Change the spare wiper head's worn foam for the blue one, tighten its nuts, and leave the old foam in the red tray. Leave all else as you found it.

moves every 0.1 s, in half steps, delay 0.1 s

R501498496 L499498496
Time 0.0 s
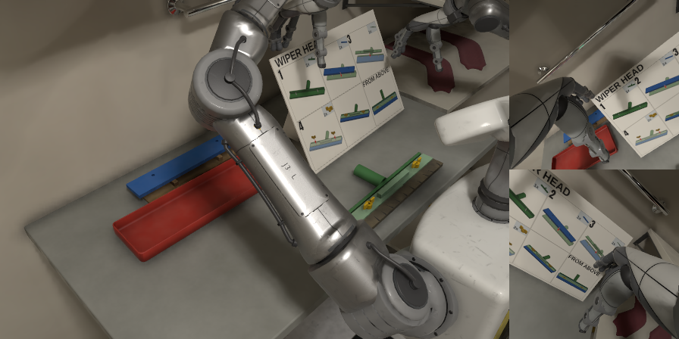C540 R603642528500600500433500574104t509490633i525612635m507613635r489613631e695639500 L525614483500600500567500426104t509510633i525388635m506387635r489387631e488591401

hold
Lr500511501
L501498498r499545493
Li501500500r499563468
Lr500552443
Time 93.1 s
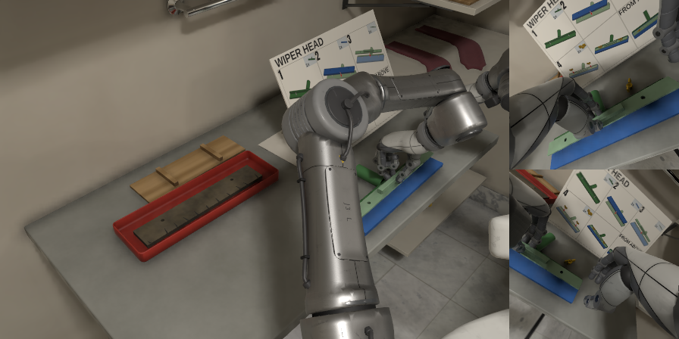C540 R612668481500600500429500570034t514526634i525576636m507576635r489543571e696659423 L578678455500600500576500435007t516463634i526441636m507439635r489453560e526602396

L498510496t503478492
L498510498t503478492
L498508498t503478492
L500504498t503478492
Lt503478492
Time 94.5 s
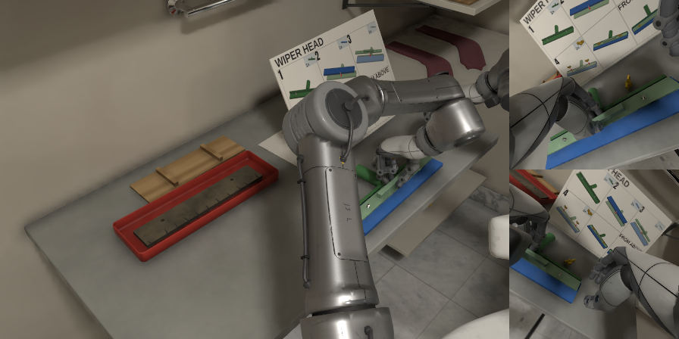C540 R612668481500600500429500570034t514526634i525576636m507576635r489543571e696659423 L578681455500600500577500436011t516465634i526439636m507438635r489453560e526603397

R490496497500492500500 L498482498t500502500i500497500m500497500
R484496496500488500500 L498470498t499506500i500492500m500493500r500501503
R478500498500482500500 L494464495t499509500i500488500m500490500r500503506
R472502499500476500500 L483466492500492500500t499509500i499488500m500490500r500503507
R468502499500470500500 L467474489500482500500t499505500r500502507
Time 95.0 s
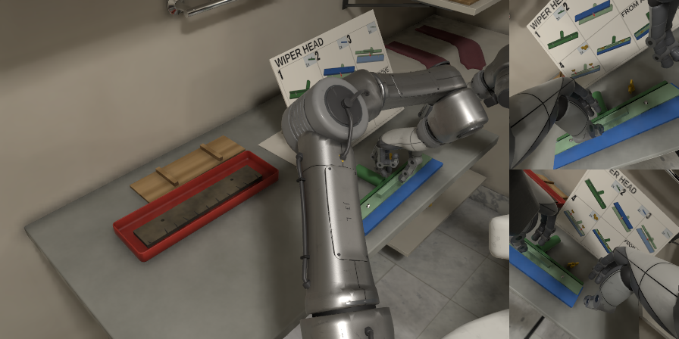C540 R608668482500600499420501560034t514526634i525576636m507576635r489543571e692659425 L577674455500600500578500437030t515474634i526428636m507427635r489456566e525600395

R464502499500466500500 L457486488500474500500t500501500
R462504500500464502500 L451494485500470500500r500500503
R460504500500464502500 L449498485500468500500
R460504500500462500500 L449496483500468500500
R458504498500462500500 L449496483500468500500e484498496
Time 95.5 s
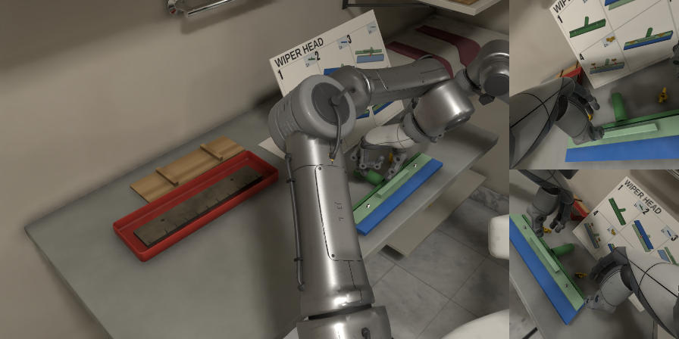C540 R598670482500600499405500532034t514526634i525576636m507576635r489543571e683660429 L565672452500600501592500460034t514475634i525424636m507424635r489457571e519599393

R458504498500462500500 L447498483500468502500
R460504500500464500500 L449496483500468502500
R460504500500464500500 L453500485498470500500
R462508498502466502500 L459510488498474500500
R468516499502470500500 L467522489500480500500
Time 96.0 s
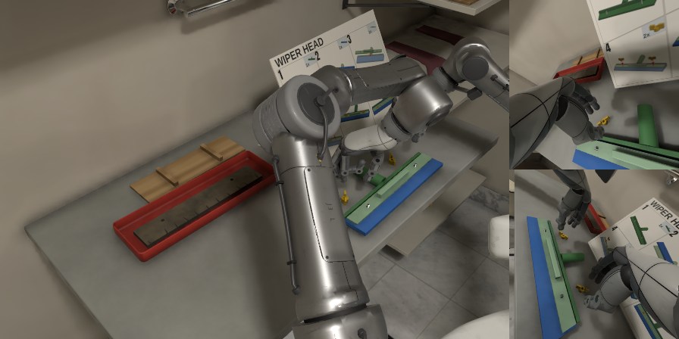C540 R588672483500600499400500499034t514526634i525576636m507576635r489543571e670660434 L552673449500600500599500486034t514475634i525424636m507424635r489457571e514599392

R478528498500480500500 L483530492
R488538499500490500500 L494530495500496500500
R496536498500496500500 L498526498
R498526498 L500518498
R498516496 L498510498
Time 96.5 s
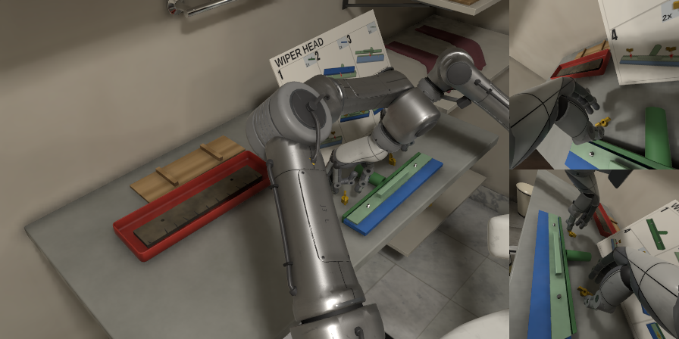C540 R585679483500600499401500488034t514526634i525576636m507576635r489543571e667663435 L550679448500600500600500491034t514475634i525424636m507424635r489457571e512602394

R498510496 L498506498
L498504498
hold
hold
hold
R498506500t501504500i500495500m500496500 L500506496500502500500t500497500i500505500m500504500
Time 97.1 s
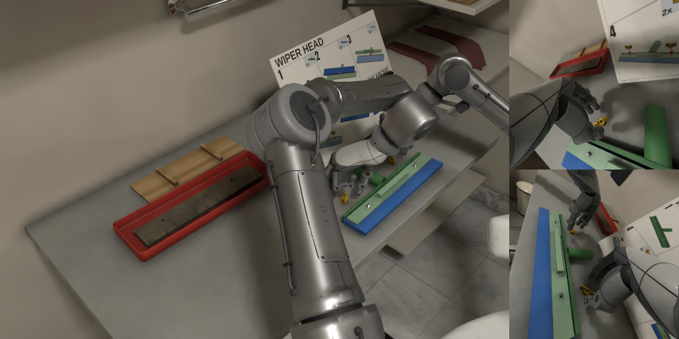C540 R585681483500600499401500489034t514526634i525576636m507576635r489543571e667665434 L550681448500600500600500491034t514475634i525424636m507424635r489457571e512603395

R498514500t501505500i500494500m500495500 L500516496t501496500i500506500m500505500
R498522500t501505500i500494500m500495500 L498522498500502500500i500506500m500505500
R498522498t501505500i500494500m500495500 L498522498t501496501i500506500m500505500
R498516498t501504500i500494500m500495500 L498516498i500506500m500505500
R498508498t501504500i500493500m500495500 L498510498t501496500i500506500m500505500
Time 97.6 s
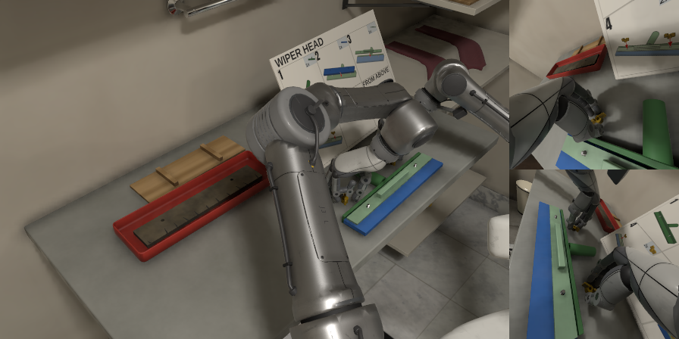C540 R585686483500600499401500489019t516533634i525568636m507569636r489543571e668668434 L550686448500600500599500489022t515470634i525433636m507431636r489457571e512605396

R498504498t501504500i500493500m500495500 L498504498t501494500i500507500m500505500
Rt501504500i500493500m500495500 Lt501494500i500507500m500505500
Rt500500499i500496499m500495500 Lt501495500i500507499m500506500
Ri500499499m500494500 Lt500499500i500502499m500506500
Ri500499499m500494500 Lt501497499i500503499m500501499
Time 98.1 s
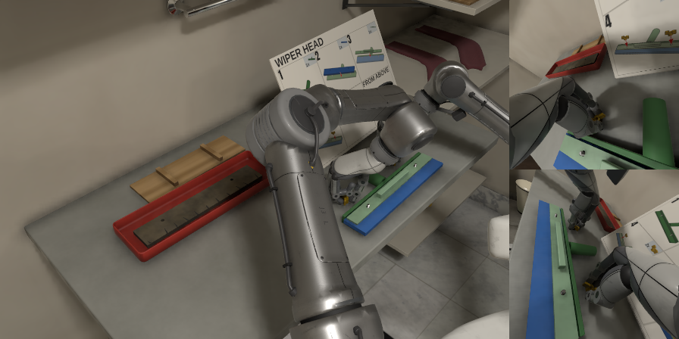C540 R584687483500600499401500489010t516534634i526561636m507561636r489543571e668668434 L550687448500600500599500490009t516465635i526440636m507439636r489457571e512606396

Rt500501500i500497499m500499499 Lt501492498i499505498m500502498
Rt500506499i499495499m500499499r500500499 Lt501487497i498508498m499503498r500500497
R500500498t501511498i499494498m500498498r500500497 Lt502485495i498509497m499505497
Rt501513497i498493498m500496498 Lt501486496r500500497
R500496498t501511497r500500497 L498496498t501487496m500506497r500500497
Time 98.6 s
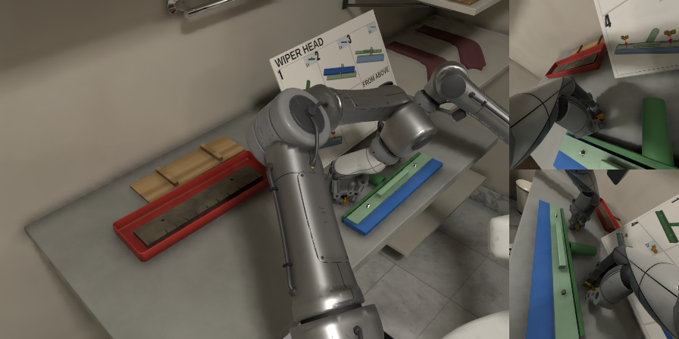C540 R584687483500600499401500489008t516536634i526560636m507559635r489543569e668668434 L550687448500600500599500489007t516463634i526441636m506439635r489456568e512606396

R500490498t501511497i498492498m500495498r500500497 L498490498t501487496r500500497
R500480498t501511497i498491497r500500497 L498480498t501489497i498507498m500505499r500500497
R500470496t500508498i499493497m500497499r500500497 L500470496t501491498i498506498m500504499r500499497
R503460492t500508498r500501497 L503462492t501491497r500499497
R507458489500502500500t501508498i499494498m499498499r500501497 L509460489t501490497
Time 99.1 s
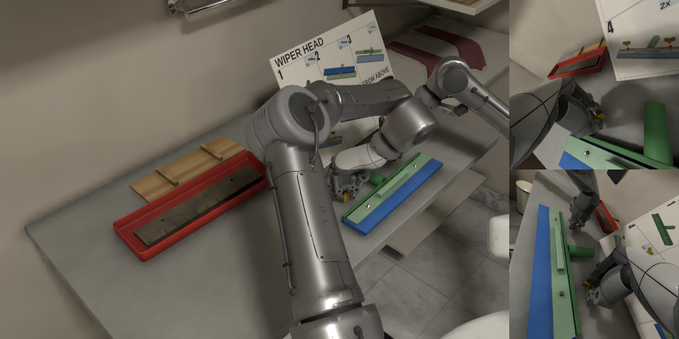C540 R585683483500600499401500489007t516535634i526560636m507558635r489543564e667667434 L550682448500600500599500489008t516464635i526441636m507439636r489456564e512604395

R520468478500504500500t501509498 L520470478500502500500t501490497r500499498
R533480467500504500500t501509498r500501498 L531480467
R538490463500504500500e550498485 L536490463
R533492467500504500500t501510497i498493497m500497498r500502499e542500486 L533494467
R525496472498504500500t501511496i498492497m500496498e533502487 L525496472
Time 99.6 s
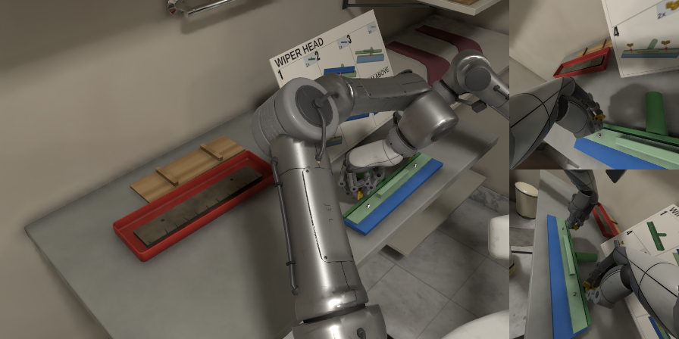C540 R592677476500600500400500492007t516536634i526560636m506558635r489545561e675664432 L557677441500600501599500489008t516464635i526441636m507439636r489455561e514600393

R520498478498504500500t501512496e523508490 L518498478
R514504483t501512497e515508493 L512504483e514498501
R507504491t501511497 L507506489e512500503
R503506494t501511497 L503506494
Rt501511497m500497499 L500506498
